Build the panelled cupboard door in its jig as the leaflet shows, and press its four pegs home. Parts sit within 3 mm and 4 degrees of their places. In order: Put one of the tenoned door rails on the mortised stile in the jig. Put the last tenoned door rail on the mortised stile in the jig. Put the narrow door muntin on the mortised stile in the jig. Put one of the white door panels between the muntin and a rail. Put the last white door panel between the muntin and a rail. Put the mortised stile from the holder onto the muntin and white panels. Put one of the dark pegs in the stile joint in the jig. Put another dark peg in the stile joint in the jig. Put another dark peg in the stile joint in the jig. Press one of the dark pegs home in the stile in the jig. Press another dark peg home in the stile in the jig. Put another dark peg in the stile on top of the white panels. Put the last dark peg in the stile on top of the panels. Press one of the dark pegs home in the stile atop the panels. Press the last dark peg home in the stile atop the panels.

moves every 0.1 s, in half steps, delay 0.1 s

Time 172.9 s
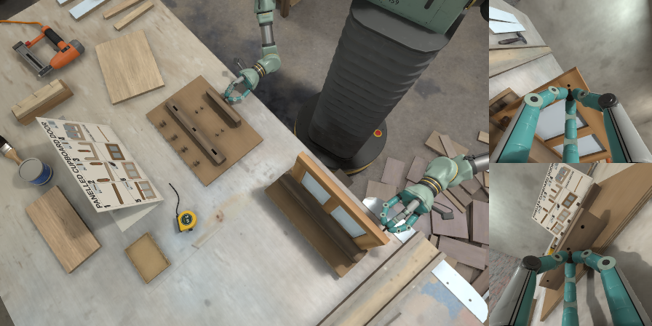C570 R470775423424509435507600506008t500487646i510506645m490505646e511716507 L590719281423501437499400500008t500511646i512493646m490495646e696686336

R513486511
R508490507
hold
hold
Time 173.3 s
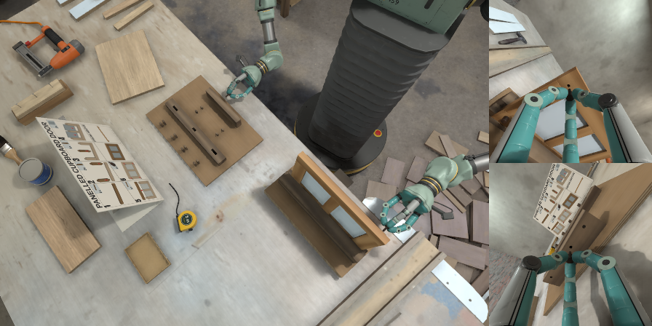C570 R472773425424509435507600506008t500487646i510506645m490505646e511715509 L590719281423501437499400500008t500511646i512493646m490495646e696686336

hold
R510482501e492492499
R524466497
R540450486
R555444467497500501500
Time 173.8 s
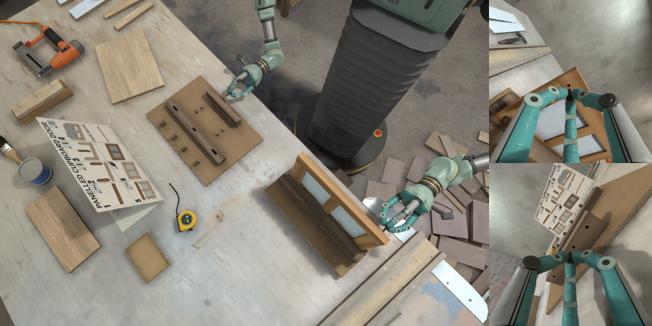C570 R474771425424509435507600506008t500487646i510506645m490505646e510713510 L590720281423501437499400500008t500511646i512493646m490495646e696686336

R566444444
R577444424497502503500
R579446412
R579446412497500503500e518544438
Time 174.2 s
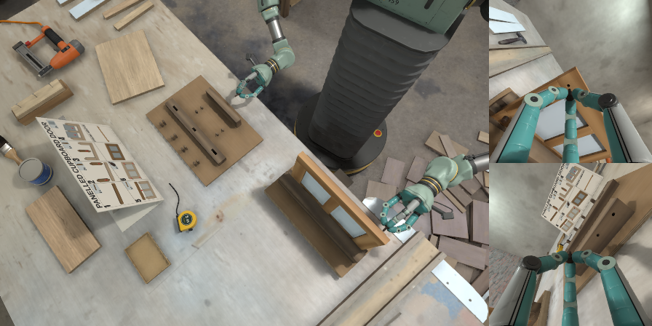C570 R484761416424508435506600505008t500487646i510506645m490505646e511715508 L590719281423501437499400500008t500511646i512493646m490495646e696686336

R576448415497500503500t500515492i484491490m516490489e520542433
R577448418497500503500
R579450418
R579448418497500503500
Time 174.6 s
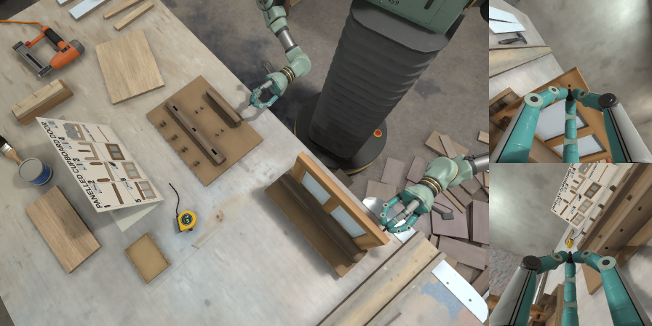C570 R498752400423506436505600503007t500487646i510506645m490505646e514723497 L590720280423501437499400500008t500511646i512493646m490495646e696686336

R579448418
R578446416497502503500e545540405
R579448416e549536400
R582448415499500504500e554530398
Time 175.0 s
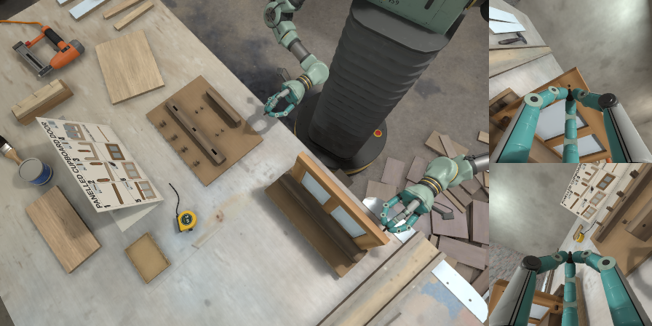C570 R512743385423504436503600502007t500487646i510506645m490505646e522731483 L590719280423501437499400500008t500511646i512493646m490495646e696686336

R581448419499500504500e558524399
R580444421497500503500e560518398
R583446419e565512395
R585446418497500501500e570506394
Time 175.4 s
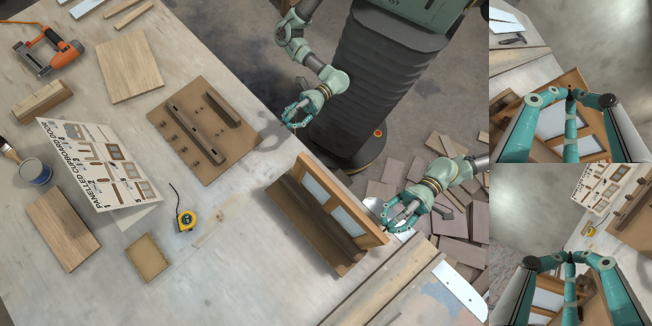C570 R526734369423502437501600501007t500487646i510506645m490505646e532736465 L590720280423501437499400500008t500511646i512493646m490495646e696686336

R583446418e574496394 Lt501489494i488510492m510507494
R579446418497500503500e570488399
R564452424e561482408
R545464432e548478423
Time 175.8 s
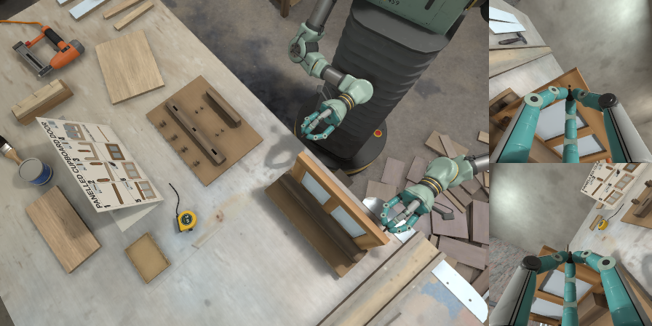C570 R539726356422500437500600500007t500487646i510506645m490505646e545737446 L590720280423501437499400500008t500511646i512494646m490495646e696686336

R518476443e525476441
R495486450500500500500e508474454
R482494458e497476463
R480500464
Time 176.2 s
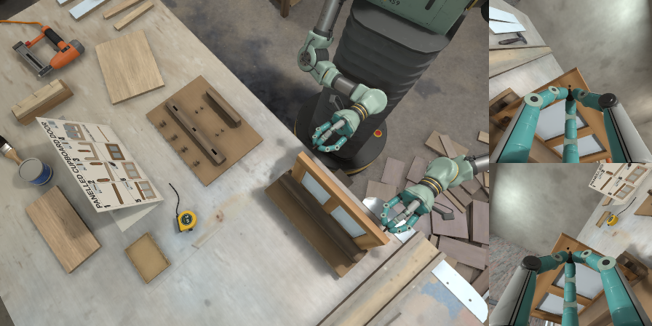C570 R546720342422499437499600499007t500487646i510506645m490505646e551733435 L590720280423501437499400500008t500511646i512494646m490495646e696686336

R486500479
hold
Ri485491491
hold
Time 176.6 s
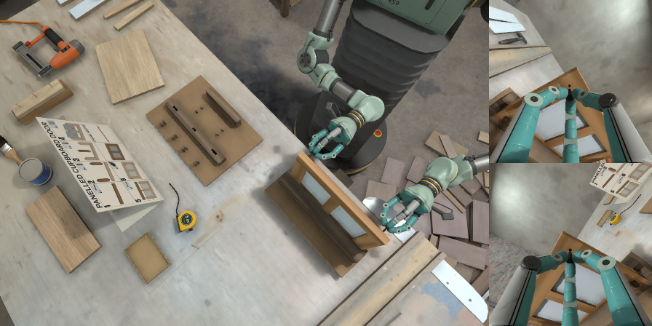C570 R544720337422499437499600499007t500487646i510506645m490505646e550730431 L590720280423501437499400499008t500511646i512494646m490495646e696686336

R499498504
hold
R494500498 L494498498
R492500493 L489498494
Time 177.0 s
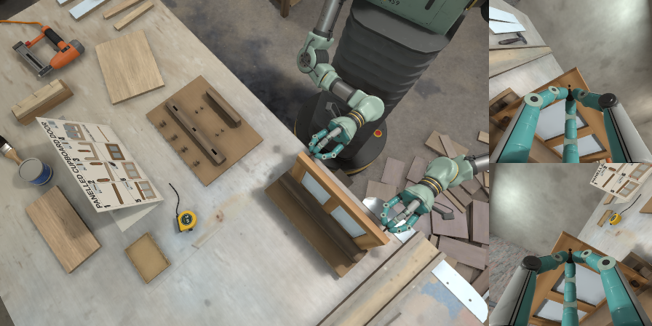C570 R544720337422499437499600500008t500487646i510506646m490505646e550730432 L590720280423501437499400500008t500511646i512494646m490495646e696686336

L489496494
hold
hold
hold
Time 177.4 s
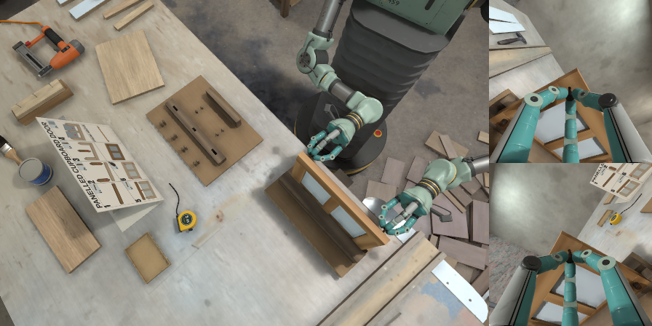C570 R542721335422499437499600500008t500487646i510506646m490505646e549730431 L589720279423501437499400500008t500511646i512494646m490495646e694687336

hold
R499498504
L499496504
R496500505 L496496505
Lt501489494i487509492
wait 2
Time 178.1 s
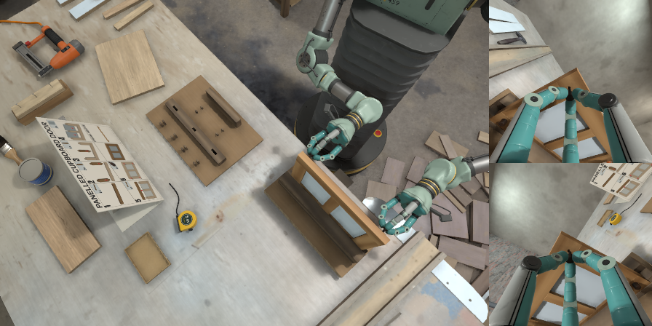C570 R542721336422499437499600500008t500487646i510506646m490505646e549730431 L589720279423501437499400500008t500511646i512494646m490495646e694687336

R499494502 L499498502
R500492500
L498498499
hold
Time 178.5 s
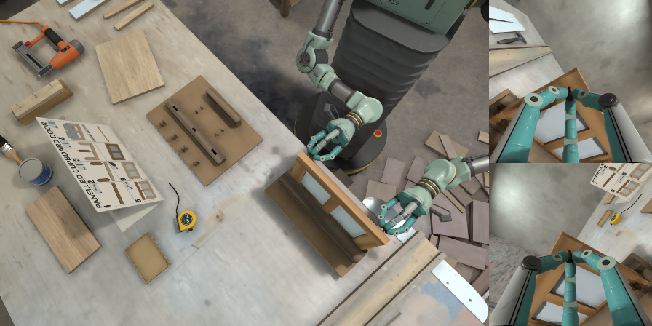C570 R542720335422499437499600500008t500487646i510506646m490505646e549730431 L589720279423501437499400500008t500511646i512493646m490495646e694687336

Lt501489495
Lt501489495
Lt501489494
L501496504t501489494
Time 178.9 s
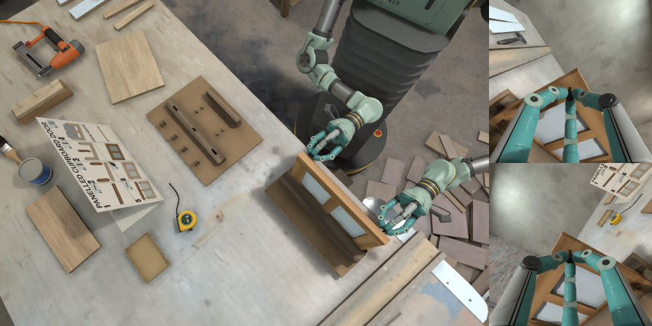C570 R542720335422499437499600500008t500487646i510506646m490505646e549730431 L588720279423501437499400500008t500512647i512493646m490495646e694687336

Lt501489494
R499496502 L499496504t501489494
R496496499 L496496501t501489494
R493496496 L492496498t501489494
R491498495 L489496494t501489494
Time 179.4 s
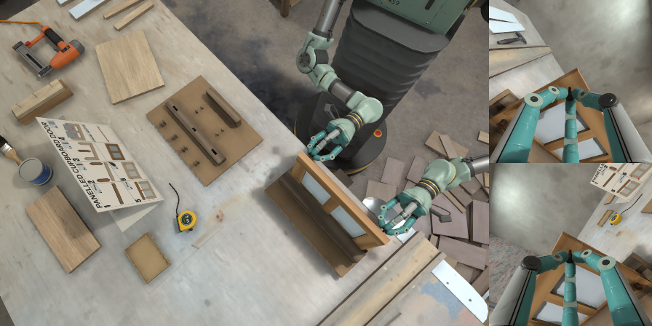C570 R542720335422499437499600500008t500487646i510506646m490505646e549730431 L588720279423501437499400500008t500511646i512493646m490495646e694687336

R491498495 L489496496t501489495
R490496497 L490496497t501489495
R490496497 L492496498t501489495
R491496495 L492496498t501489494
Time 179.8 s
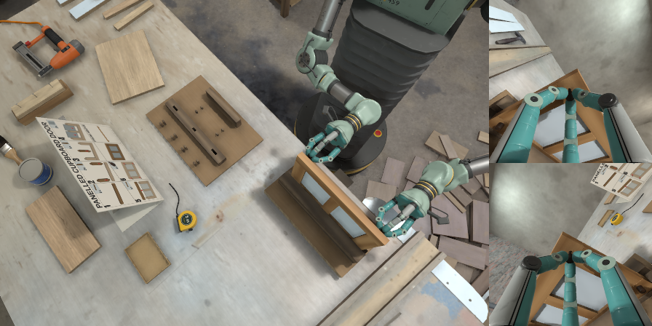C570 R541720334422499437499600499008t500487646i510506646m490505646e549729430 L587720277423501437499400500008t500512647i512494646m490495646e692687335

R491496495 L490496497t501489494
R489496494 L490498497t501488494
R489496494 L490498497t501489494
R489496494 L492498498t501489494
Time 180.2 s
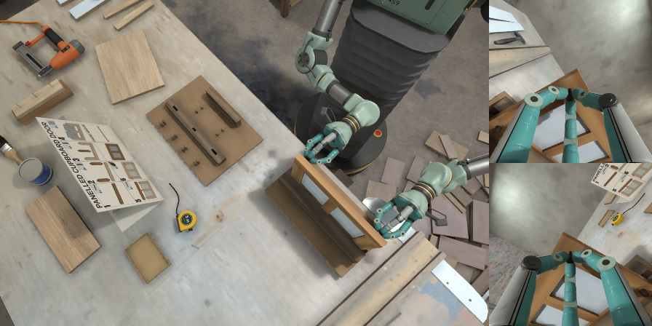C570 R539720332422499437499600500008t500487646i510506646m490505646e548728429 L585720276423501437499400500008t500511646i512493646m490495646e690688335

R493496496t500515491m515490490 L492496498t501489494
Lt501489494
Lt501487493i485510490m512508492
Lt501486493i484511490m514509491
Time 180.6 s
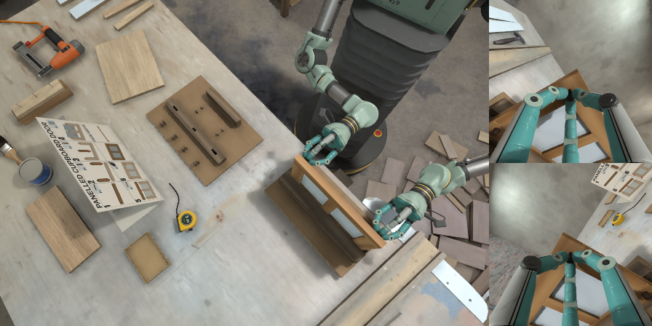C570 R538720331422499437499600500007t500488646i510506646m490505646e547727429 L584720275423501437499400500008t500511646i511494646m490495646e689688335

Lt502485492i482512488m516510489
Lt502485491
Rt500508496i492495496m508495495 Lt501492496i491506495m508505495
Rt500500501i499500500m501500500 Lt500500501i500500501m500500501
Rt500498500i501501500m499501500 L499498502t500502500i501499500m499499500
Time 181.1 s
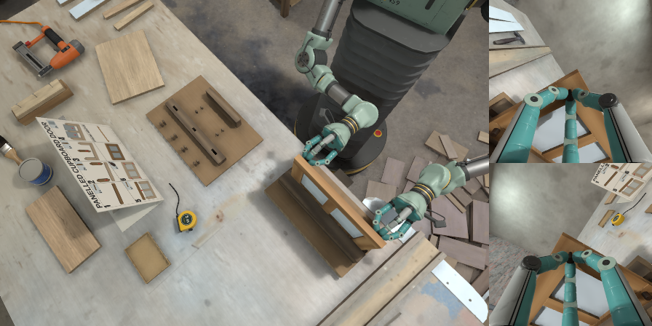C570 R538720331422499437499600500008t500488646i510506646m490506646e547727429 L584720275423501437499400500008t500512646i511493646m490495646e689688335

Rt500497500i502501500m498501500 Lt500503500i502499500m498499500
Rt500497499i503501499m497501499 Lt500503499i503498499m497498499
R497498503t500493500i507503500m493504500 Lt500508500i507496500m492496500
Li506497500m493496500
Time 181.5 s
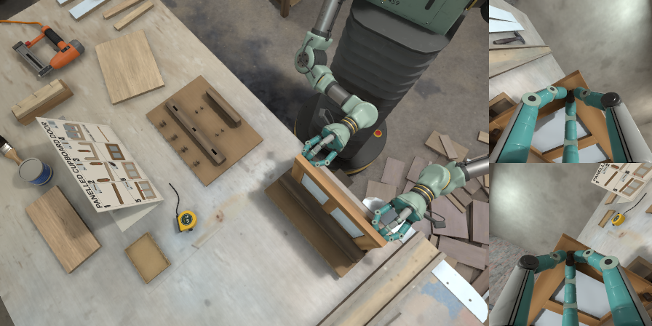C570 R538720331422499437499600500014t500484646i513508646m487507646e547727428 L584720275423501437499400499015t500515646i514492646m487493646e689688335

Ri505503501 Li504498500
hold
hold
R501498504
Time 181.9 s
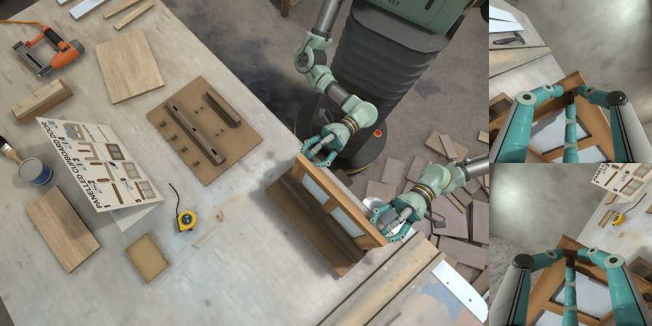C570 R538720331422499437499600499026t500479646i519511646m482510646e547727429 L584720275423501437499400500027t500522647i519489646m481490646e689688335

R503500505 L501496504
R509498511 L507496511e503494499
R519496519 L519494521
R529494528 L527494528
R532496531 L533494529
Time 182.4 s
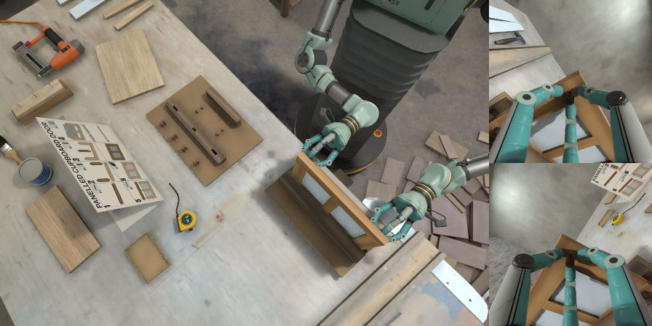C570 R539720332422499437499600500027t500479646i519511646m482510646e548728429 L585720276423501437499400500027t500522647i519489646m481490646e691687335

R527498526 L526496525
R514498515 L516494516
hold
L499496504
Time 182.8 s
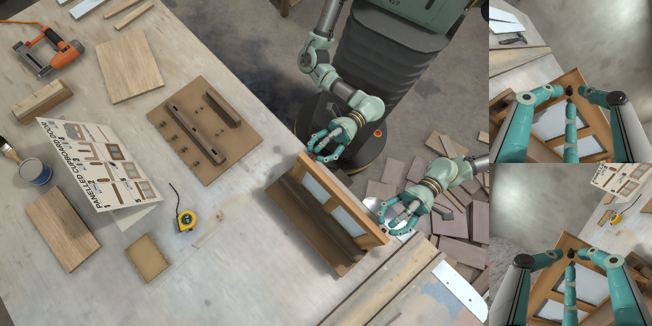C570 R544720337422499437499600500027t500479646i519511646m482510646e551731431 L591720280423501437499400499027t500522647i519489646m481490646e696686336

Rt500504500i496498500m504498500 Lt500495500i497502501m504501501
hold
R501496504i496498500 Lt500495500i496502500m504502500
Rt500504500i496497500m504498500 Lt500495500i495503500m505503500
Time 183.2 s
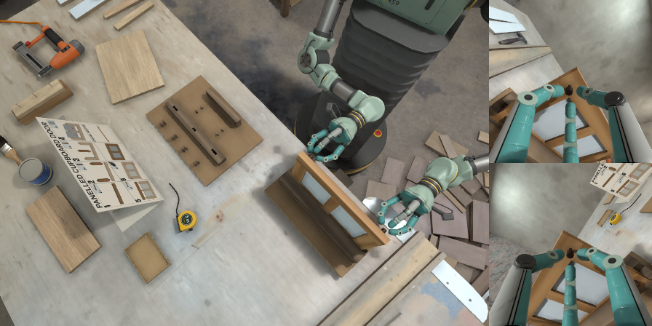C570 R544720336422499437499600500022t500481646i516510647m484509646e551731431 L590720280423501437499400499022t500518647i518490647m483490647e696686336

Ri496497500m504498500 Lt500495500i495503500m505503500
Rt500504500i496497500m504498500 Lt500495500i495502500m505503500
Rt500504500i495498500m504498500 Lt500495500i495503500m505503500
Rt500504500i495498500m504498500 Lt500495500i495503500m505503500
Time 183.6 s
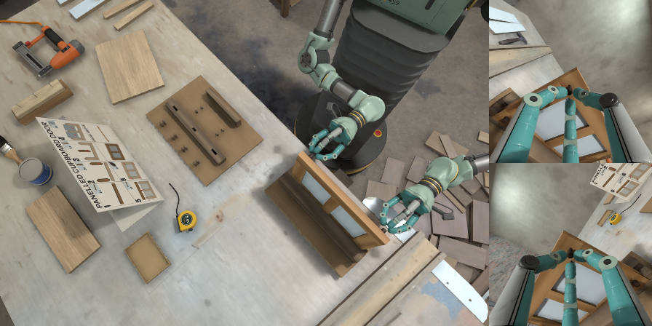C570 R544720337422499437499600500012t500485646i512507647m488507646e551731431 L591720280423501437499400500011t500512647i512493647m488493647e696686336

Rt500504501i495498500m504497500 Lt500495500i495503500m505503500
Rt500504501i495497500m504497500 Lt500495500i495503500m505503500
Rt500504500i495497500m504497500 Lt500496498i495503497m505503497
Rt500506500m504498500 Lt500487493i484509489m516510489
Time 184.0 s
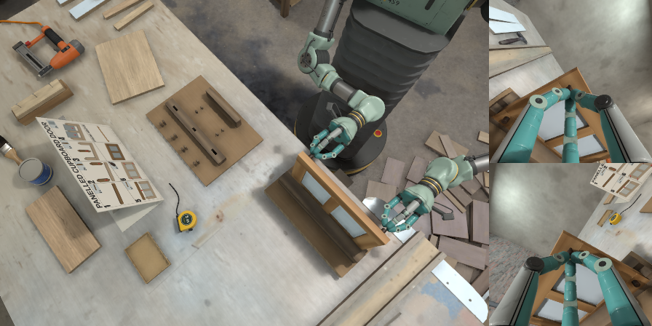C570 R544720337422499437499600500002t500490647i507504647m492504647e551731431 L590720280423501437499400500001t500508647i508496648m493496648e696686336

Rt500508496i491494494m509495495 Lt500478486i473515479m527516478
Rt500517490i479488484m521489485 Lt500473481i468519471m532519470
Rt500525483i469482473m531482474 Lt500474482m532519471
Rt500527482i467481470m533481471 Li469518472
Rt500526482i468481470m532482471
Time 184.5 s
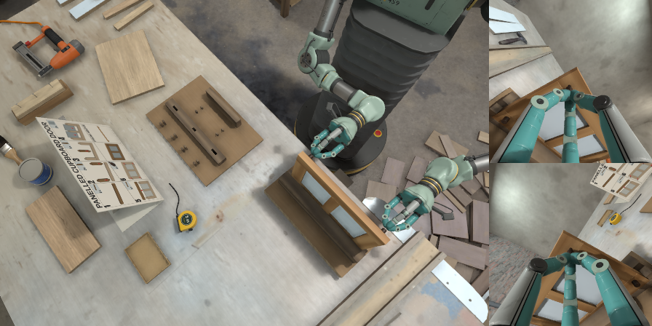C570 R544720337422499437499600500000t500494646i505503647m495503647e551731431 L590720280423501437499400500000t500505646i505497646m495496646e696686336

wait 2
L496498499
L494500494
L489500490
L485500489
L482498490
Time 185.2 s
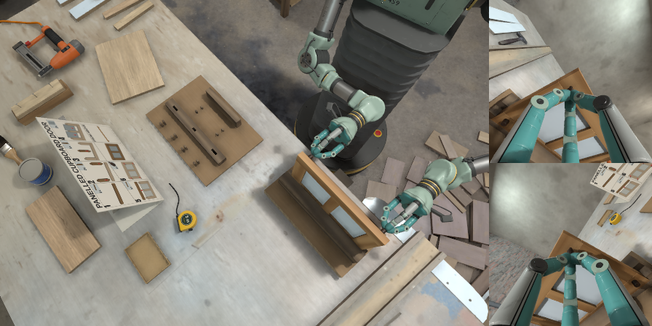C570 R544720337422499437499600500000t500494646i505503647m495503647e551731431 L589720279423501437499400500000t500505646i505497646m495496646e695687336

L482498490
L484496491m531519472
L483496488t500479487i474515480m526516479
L481496488t500483490i479513485m522513484
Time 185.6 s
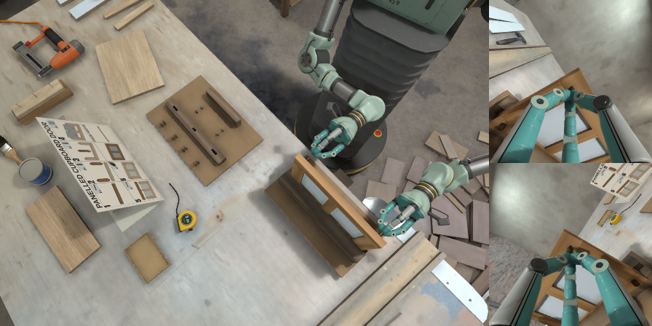C570 R544720337422499437499600499000t500494646i505503647m495503647e551731431 L587721277423501437499400500000t500505646i505497646m495496646e692688335

L481496488t500487493i483510489m517510489
L482496490t500488494i485509491m515509491
L488496492t500492496i490506494m510506494
Lt500493497i492505495m508505495
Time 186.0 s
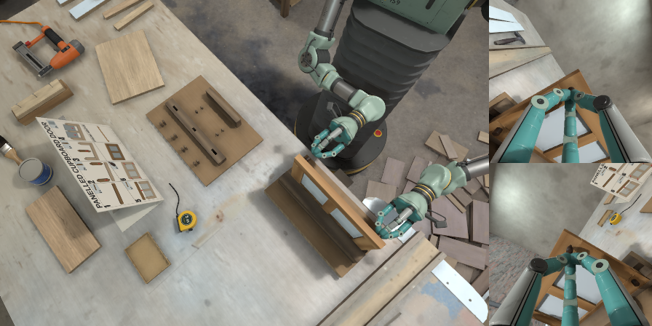C570 R544720337422499437499600499000t500494646i505503647m495503647e551731431 L585720275423501437499400500000t500506647i506497647m495496647e689688335

hold
hold
R492498498 Lt500494497
R485498493
